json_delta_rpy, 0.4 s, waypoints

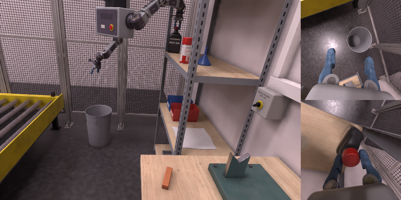R 517 -247 1456, 4 9 -100, 15 99 9, 38. L 9 334 970, -8 37 -93, 98 20 0, 72. Base. Camera -973 -1262 1468, 71 59 -39, 67 -74 8

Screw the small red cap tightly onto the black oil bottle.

{"right": {"position": {"x": 0.4, "y": 0.5, "z": -2.7}, "grip": 0.48}, "base": {"forward": -0.3, "left": -0.1, "turn_left": 0.0}}
